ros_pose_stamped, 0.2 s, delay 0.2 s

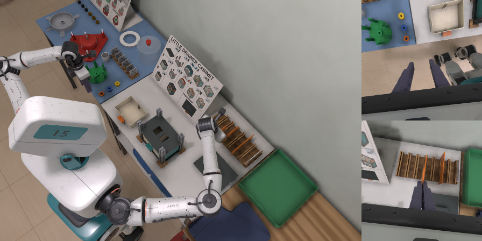R 614 -289 187, 46 -9 -88, -18 -98 0, 3. L 349 339 247, 0 0 -100, -18 -98 0, 44. Base. Camera 30 -464 1402, 37 26 -89, 65 -76 5
right_pose: {position: {x: 0.6136, y: -0.2893, z: 0.1875}, orientation: {x: 0.967, y: -0.088, z: 0.239, w: 0.023}}
right_gripper: {position: 0.0028}
left_pose: {position: {x: 0.3490, y: 0.3391, z: 0.2467}, orientation: {x: -0.996, y: 0.091, z: 0.000, w: 0.002}}
left_gripper: {position: 0.0441}
base: {forward: 0.0000, left: 0.0000, turn_left: 0.000}

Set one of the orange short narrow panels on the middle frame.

right_pose: {position: {x: 0.5233, y: -0.2245, z: 0.2380}, orientation: {x: 0.968, y: -0.089, z: 0.233, w: 0.023}}
right_gripper: {position: 0.0001}
left_pose: {position: {x: 0.3491, y: 0.3392, z: 0.2467}, orientation: {x: -0.996, y: 0.091, z: -0.001, w: 0.002}}
